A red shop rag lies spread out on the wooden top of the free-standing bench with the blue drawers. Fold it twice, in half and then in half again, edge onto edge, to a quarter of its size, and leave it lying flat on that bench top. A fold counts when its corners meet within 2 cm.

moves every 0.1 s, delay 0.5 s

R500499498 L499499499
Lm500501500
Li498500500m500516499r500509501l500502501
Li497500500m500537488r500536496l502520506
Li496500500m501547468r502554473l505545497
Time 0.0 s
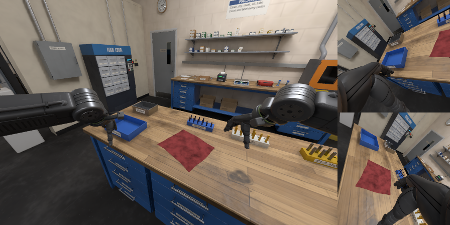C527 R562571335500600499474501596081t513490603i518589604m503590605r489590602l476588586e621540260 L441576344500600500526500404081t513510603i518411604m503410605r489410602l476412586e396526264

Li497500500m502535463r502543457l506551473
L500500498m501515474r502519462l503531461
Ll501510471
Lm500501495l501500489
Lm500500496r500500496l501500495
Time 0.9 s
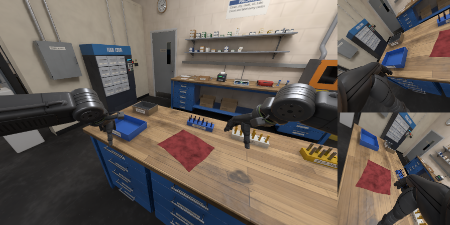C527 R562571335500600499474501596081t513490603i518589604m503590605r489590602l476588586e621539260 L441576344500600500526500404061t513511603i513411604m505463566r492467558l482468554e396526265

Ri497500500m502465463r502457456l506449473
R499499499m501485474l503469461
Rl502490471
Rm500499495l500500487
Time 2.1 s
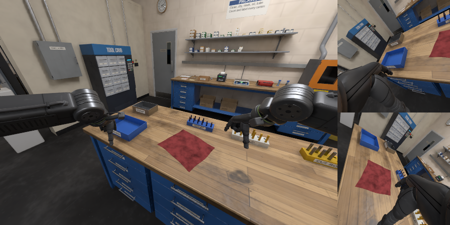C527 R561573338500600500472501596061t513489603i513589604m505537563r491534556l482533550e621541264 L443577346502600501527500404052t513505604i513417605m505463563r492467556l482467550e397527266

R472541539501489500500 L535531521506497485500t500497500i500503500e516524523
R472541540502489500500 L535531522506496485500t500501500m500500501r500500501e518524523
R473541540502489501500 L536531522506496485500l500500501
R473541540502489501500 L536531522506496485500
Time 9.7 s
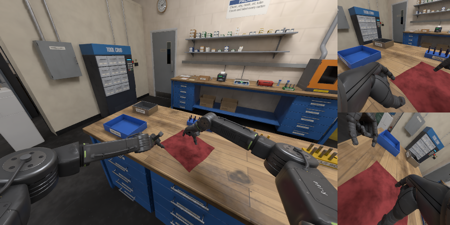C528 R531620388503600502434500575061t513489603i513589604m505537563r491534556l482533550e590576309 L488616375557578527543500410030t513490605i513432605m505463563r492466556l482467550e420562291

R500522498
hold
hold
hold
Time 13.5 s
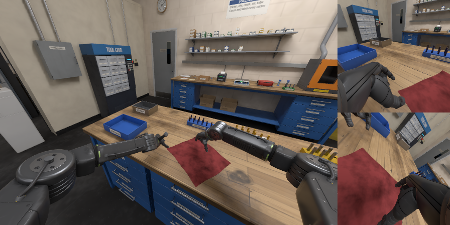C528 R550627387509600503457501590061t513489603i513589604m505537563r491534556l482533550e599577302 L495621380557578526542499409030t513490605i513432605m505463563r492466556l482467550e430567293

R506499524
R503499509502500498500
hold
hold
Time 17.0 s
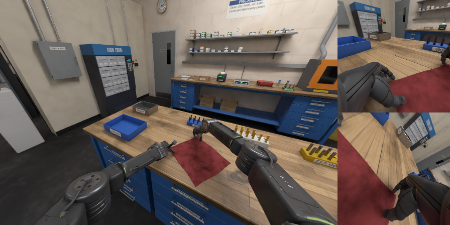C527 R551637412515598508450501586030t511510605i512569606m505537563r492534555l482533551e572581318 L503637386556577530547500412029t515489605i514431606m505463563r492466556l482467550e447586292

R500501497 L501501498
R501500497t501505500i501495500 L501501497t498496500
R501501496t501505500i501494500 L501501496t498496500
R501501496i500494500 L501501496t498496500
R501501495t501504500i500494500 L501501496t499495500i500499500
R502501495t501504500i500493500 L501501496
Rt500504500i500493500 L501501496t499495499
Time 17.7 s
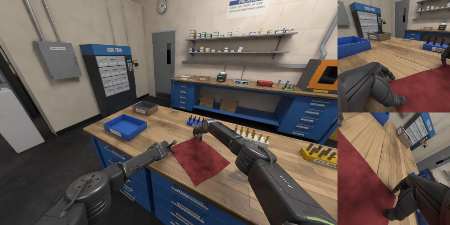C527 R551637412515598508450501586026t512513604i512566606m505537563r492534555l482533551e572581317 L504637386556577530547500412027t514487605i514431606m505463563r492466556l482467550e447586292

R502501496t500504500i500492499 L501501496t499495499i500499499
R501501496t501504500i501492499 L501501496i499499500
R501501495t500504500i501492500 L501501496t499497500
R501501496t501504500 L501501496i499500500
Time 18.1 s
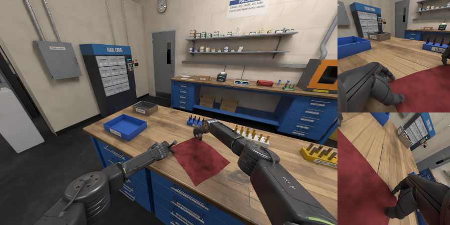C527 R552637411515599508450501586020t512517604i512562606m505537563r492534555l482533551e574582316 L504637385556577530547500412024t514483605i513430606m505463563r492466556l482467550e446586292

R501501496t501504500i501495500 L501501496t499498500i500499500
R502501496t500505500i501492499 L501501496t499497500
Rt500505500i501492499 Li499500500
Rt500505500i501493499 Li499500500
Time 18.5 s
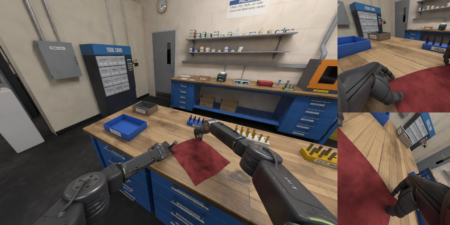C527 R552637410515599508450501586011t512521604i513553605m505537563r492534555l482533551e576582316 L504637384556577530547499412021t514479604i513427605m505463563r492466556l482467550e445587292

Rt501505500i501495499 Lt498498500
Rt500505500i500496499
Rt500506500i500496499 Lt499498500
Rt501506500
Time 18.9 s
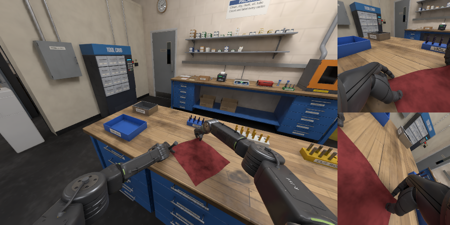C527 R553637410515598508450501586004t512526605i513548606m505537563r492534555l482533551e577582315 L505637383556577529547499412019t514476604i514425605m505463563r492466556l482467550e445587292

Rt501507500i501495499 Lt499497500
Rt501506498i501496499
Rt502513496i502488496m500500498r500500499l500500498 Lt499497500
Rt502520492i503482492m500500497r500500497 Lt498496500i499500500
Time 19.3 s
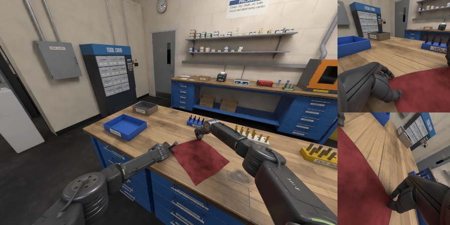C527 R553637409515599508450501586000t512530605i514544606m505537563r492534555l482533551e577582315 L505637383556577529547499412018t514474604i513424605m505463563r492466556l482467550e445587292

Rt503522491i504480491l501500498
Rm500500497r500500498l501501498 Lt498496500
Rr500500498 Lt499495500
Rm500500497r500500498l500500498
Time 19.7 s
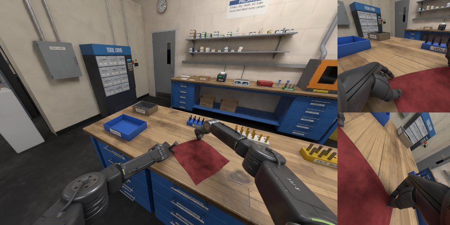C527 R553637410515598508450501586000t512531606i514544606m505537563r492534555l482533551e577582315 L505637383556577529547499412016t514473605i513424605m505463563r492466556l482467550e445587292

Rr500500498l500500498 Lt498494499
Rm500500497r500500498 L499500499t498494499
Rr500500498l500500498 Lt498494499
Rm500500498r500501498 Lt499495500
Rm500500498l500501498 Lt499495498i500505500m500500499r500500499l500500499
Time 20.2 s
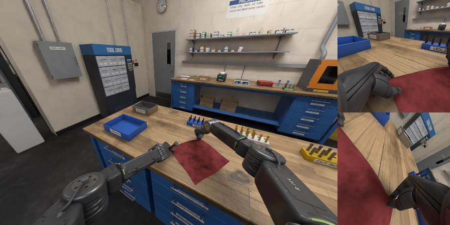C527 R553637410515599508450501586000t512531606i514543605m505537558r492534551l482534547e577582315 L505637383556577529547499412011t515468605i513424605m505463563r492466556l482467550e445587292

Rm500501498r500501499 Lt500488495i501515500m500500497r500500497l501500498
Rr500501499 Lt501480491i501523498
Rl500501499 Lt501483492i501521497m500500497l501500498
Lt501487494i501516496m500500497r500500498l501500498
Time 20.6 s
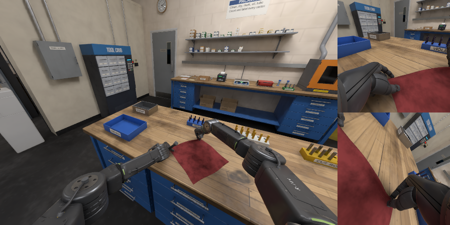C527 R553637409515599508450501586000t512531606i514543605m505537555r492534549l482534545e577582315 L505637383556577529547499412005t514462605i513424605m505463563r492466556l482467550e445587292

Rr500501499 Li501516495r500500498
Lm500500497r500500498l500500498
Lr500500498l500500498
Li502516496m500500497r500500498
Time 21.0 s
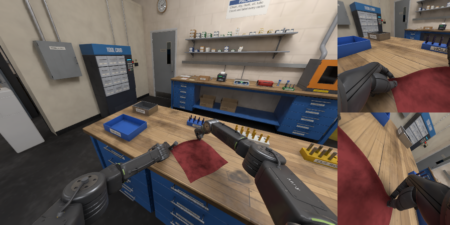C527 R553637409515599508450501586000t512531606i514543605m505538553r492535548l482535543e577582315 L505637383556577529547499412000t514450601i514439605m505462560r492466553l483467548e445587292

Lr500500498l500500498
Lr500500498
Lm500500498l500499499
Lr500499498l500499499
hold
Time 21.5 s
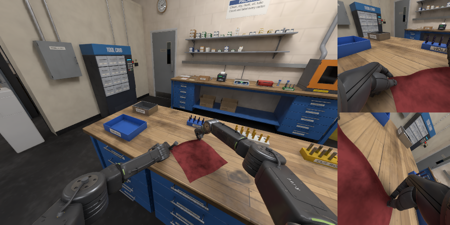C527 R553637409515599508450501586000t512531606i514543605m505538553r492536547l482535543e577582315 L505637383556578529547499412000t514449601i513439605m505461557r492466550l482467545e445587292

Rt503523491 Ll500499499
R500496496i504480491 L500494498t501490495i501515496r499499499
R501489495 L500488498t501491495
R503483492500501500500 L501482497t500495497i501511497l500499500
R505478489501502500500 L503479494501501500500t499500500i500505499r500499500
R507477485501503500500t503523491 L505478490t499501501i500503500
R510477483502504501500 L507478488502502501500e493489503
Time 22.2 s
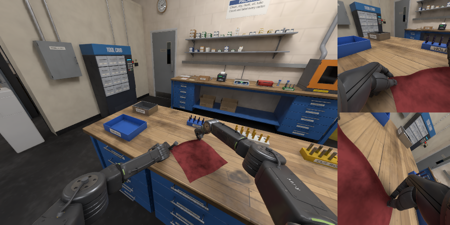C528 R553637409515599508450501586000t512531606i514543605m505538553r492536547l482535543e577582315 L505637383556578529547499412000t514449601i514439605m505460556r492465547l482466543e445587292

R512478480502505501500 L509479485502503501500
R513478478502505501500 L511479482502503501500i500503499m500501499
R513479475502504502500 L512480478502503501500
R513480473502502502500 L512480475503501501500i500503499
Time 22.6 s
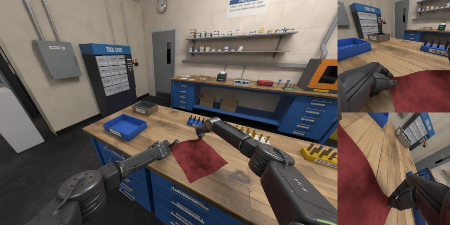C528 R554631406516598508451500587000t511532605i514542605m505538553r492536547l482535543e583579312 L506631381556577529547500412000t514451602i513439605m505460556r491464547l482465543e442584292

R513482471502501502500 L513482472503501501500t500496498i501505499
R513484469502500501500 L513484471503500501500t500494498i501507499e494496500
R513488469503500502500 L514488470503500501500t500493496i501509498m501501498e496497500
R513492469503500502500 L514492470504500502500t501491496i501511498e499499500
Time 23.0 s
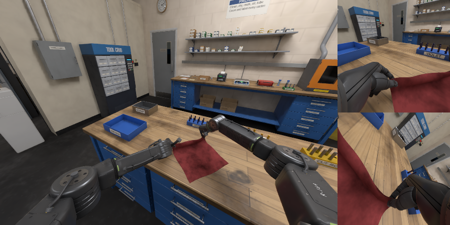C528 R558625400515598510456498590000t511532605i514542605m505538553r492536547l482535543e593577307 L509625376556578530544502410000t514452602i513440605m505461556r491464547l482465543e438581292

R510495476503500502500 L510496476t501489495i501512497
R506498484 L506498484t501490495
Lt500491496i501509498
Lt499497498i500504499
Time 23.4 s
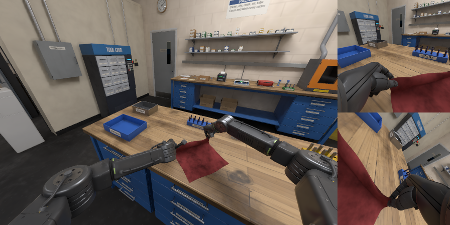C528 R562620392513598513457494590000t511532605i514542605m505538553r492536547l482535543e603574299 L514620368555577532544506410000t514452602i513440605m505461555r491464547l482465543e436580293

Lt499499499i500502499
hold
Lm500501499
hold
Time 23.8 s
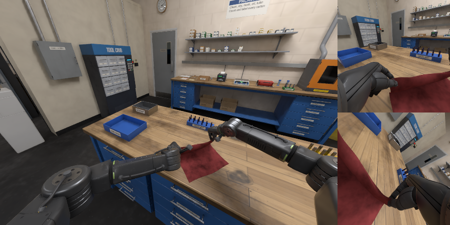C527 R565619386512598516457491590000t510532605i514542605m505538553r492536547l482535543e608573294 L516619363554577534544509411000t514452602i513440605m505461554r491464547l482465543e435580293

L499499499
R500499499
hold
hold
hold
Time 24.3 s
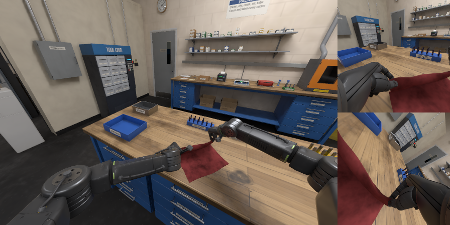C528 R565619386512598515457491590000t510532605i514542605m505538553r492536547l482535543e608573294 L516619362554577534544509411000t514453602i513440604m505462554r491464547l482465543e435580292

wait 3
R502494496500501500500 L502495494500502500500
R504490493500502500500 L505492489500503500500
R506488489501503500500 L507490484501504500500
R507490486501503500500 L508492481
R507495483 L509497480502502500500
R507501481502501501500 L509503479502501501500e503503500
R507508481 L508509480e503505499
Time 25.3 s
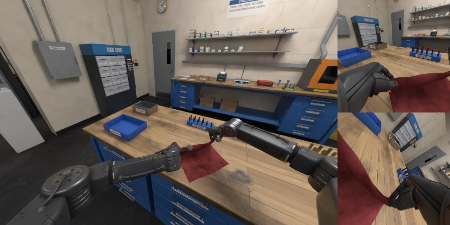C528 R566618385512598515458491590000t510533605i514542605m505538553r492536547l482535543e609572293 L517618361554577533543509410000t514453602i513440604m505462554r491464547l482465543e435580292

R507512481 L508514480e506508499
R507515481501500501500 L507517481501500501500e506511498
R507517482501500501500 L506519482502500501500e505513497
R506519483502500501500 L506520484
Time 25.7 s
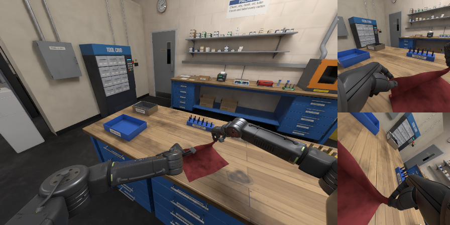C528 R568616381512598516460490591000t510533605i514542605m505538553r492536547l482535543e612570289 L520617356555577533540510409000t514453602i513440604m505462554r491464547l482465543e435580292

R506520485 L506520485e505520494
R504521486 L505521486501500500500e505527491
R504521487 L504521487e505532488
R503520488 L503520489501500500500e505533486
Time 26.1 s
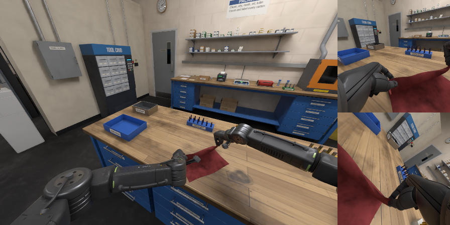C528 R571620376511598518460488591000t510533605i514542605m505538553r492536547l482535543e615569284 L522622350554577534540512409000t514453602i513440604m505462554r491464547l482465543e436583292

R502518490 L502519491e505531486
R501513493 L502513493e504522489
hold
R500502498
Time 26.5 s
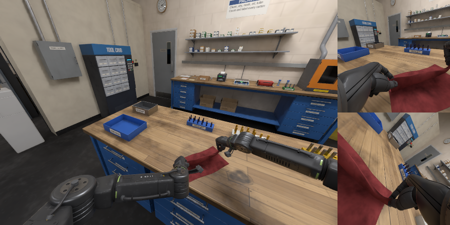C527 R573627371510598519460486591000t510533605i514542605m505538553r492536547l482535543e617569280 L524628346554577535540514409000t514453602i513440604m505462554r491464547l482465543e437591290

hold
L499500499
hold
hold
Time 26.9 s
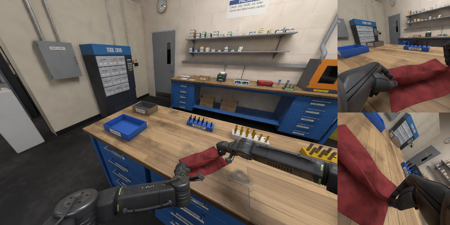C527 R573632369510598519460486591000t510533605i514542605m505538553r492536547l482535543e617569280 L525633344554577535540514409000t514453602i513440604m505462554r491464547l482465543e438599286

hold
hold
hold
hold
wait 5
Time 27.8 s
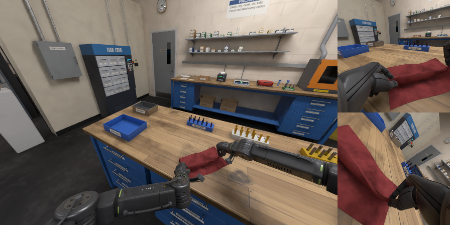C527 R573632369510598519460486591000t509533605i514542605m505538553r492536547l482535543e617569280 L525634344554577536540514409000t514453602i513440604m505462554r491464547l482465543e438599286

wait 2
R499492502501502500500 L498492503500502500500
R497485507501504500500 L496485508500504500500
R495483512500505500500 L493483514500505500500
R494486515499504500500 L492486517
R494493514 L492493518499503499500
R495500511 L493501514
R498508502 L497508505500501500500
R501512495501501500500 L500512497e503505498
R503515489 L503515491e504507497
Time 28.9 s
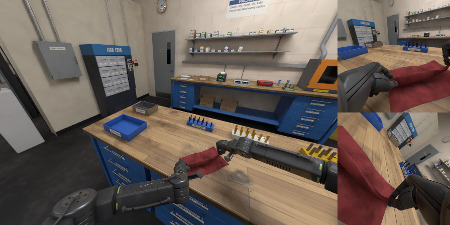C527 R573629372511598519464486592000t509533605i514542605m505538553r492536547l482535543e616570282 L524630347555577533536514408000t514453602i513440604m505462554r491464547l482465543e436596287

R503514488501500500500 L503515489501500500500e504508497
R502510491 L502511491
hold
hold
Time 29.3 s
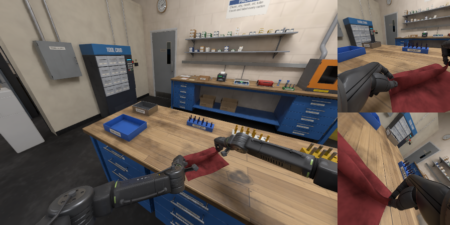C528 R572629375511598518465487593000t509533605i514542605m505538553r492536547l482535543e615571283 L523631351556577532535513407000t514453602i513440604m505462554r491464547l482465543e436596287

hold
hold
hold
hold
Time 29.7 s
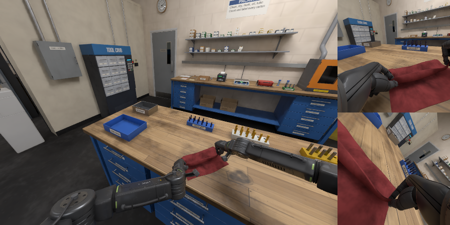C527 R573634372511598519465486593000t509533605i514541605m505538553r492536547l482535543e616571282 L523635348555577532535514407000t514453602i513440604m505462554r491464547l482465543e436598286

hold
R500499497t505520492i503483492 Lt499500500i500502500r500500501l500501501
R501499495t504507497i501496498m500499503r500499502l501499502 L500499498t498511503i500500501m500500502r500500502l501502502
R502499493t504489500i499515501m500498506r500498505l501498505 L500498497t498526504i500496501m500502504r500503504l501503503
